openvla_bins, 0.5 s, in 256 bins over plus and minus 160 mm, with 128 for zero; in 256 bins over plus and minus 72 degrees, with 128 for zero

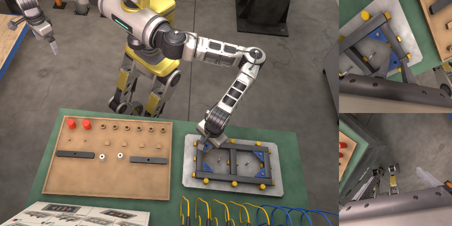R -506 -285 1083, -6 52 85, -75 -59 31, 110. L 148 125 1039, -6 52 85, -66 -66 35, 32. Base. Camera 1032, 6 -52 -85

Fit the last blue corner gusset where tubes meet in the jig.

128 128 128 128 128 128 255 130 135 139 128 128 129 0 128 128 128
